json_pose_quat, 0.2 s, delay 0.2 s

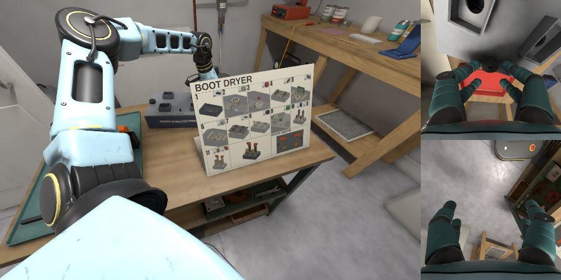R 381 -260 184, 0 0 -100, 0 100 0, 112, tips 19 -66 131, 19 66 131, -19 66 131, -19 -66 131. L 556 439 97, 24 -9 -97, 36 93 0, 34, tips 18 25 131, 19 -25 131, -19 -25 131, -19 25 131. Base. Head 42 48. Camera 111 53 472, 49 45 -75, 67 -74 0
{"right": {"position": [0.381, -0.260, 0.184], "rotation": [0.001, -0.001, -1.000, -0.001], "gripper": 0.112, "thumb": [0.019, -0.066, 0.131], "index": [0.019, 0.066, 0.131], "middle": [-0.019, 0.066, 0.131], "ring": [-0.019, -0.066, 0.131]}, "left": {"position": [0.556, 0.439, 0.097], "rotation": [0.126, 0.183, 0.975, -0.025], "gripper": 0.034, "thumb": [0.018, 0.025, 0.131], "index": [0.019, -0.025, 0.131], "middle": [-0.019, -0.025, 0.131], "ring": [-0.019, 0.025, 0.131]}, "base": [0.000, 0.000, 0.000], "head": [0.734, 0.839]}

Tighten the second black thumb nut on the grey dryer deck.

{"left": {"position": [0.557, 0.438, 0.096], "gripper": 0.019, "thumb": [0.018, 0.024, 0.132], "index": [0.019, -0.023, 0.131], "middle": [-0.019, -0.023, 0.132], "ring": [-0.019, 0.023, 0.131]}}
